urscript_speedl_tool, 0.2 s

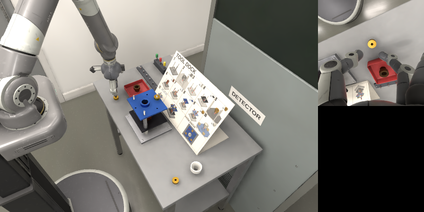R -237 887 904, 0 100 -1, -8 1 100, 37, tips 0 -31 175, 30 124 157, 0 29 178, -30 125 157. Base. Camera 1792, 0 75 66, 100 1 0

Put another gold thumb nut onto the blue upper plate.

speedl(in_tool([0.023, 0.014, 0.106, 0.01, 0.04, -0.29]), a=5)
rq_move(193)
set_thumb([0.000, 0.000, 0.000])
set_index([0.000, 0.000, 0.000])
set_middle([0.000, 0.000, 0.000])
set_ring([0.000, 0.000, 0.000])
set_base([0.000, 0.000, 0.00])
